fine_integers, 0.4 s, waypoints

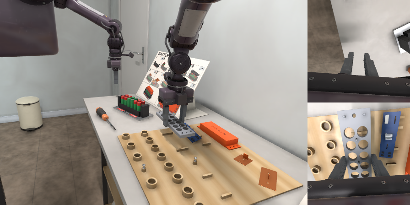R 440 -265 86, 0 0 -100, 94 -34 0, 54. L 542 268 105, 0 0 -100, -50 -87 0, 23. Base. Camera -64 -695 389, 64 69 -34, 74 -67 5
44024,-26509,8558,25691,18078,36,5358,54154,26848,10490,-30317,8132,-34,2284,0,0,0

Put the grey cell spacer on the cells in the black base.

44102,-11247,10731,23840,20461,48,4364,54207,26961,10419,-30319,8132,-33,2284,-1,-2,5
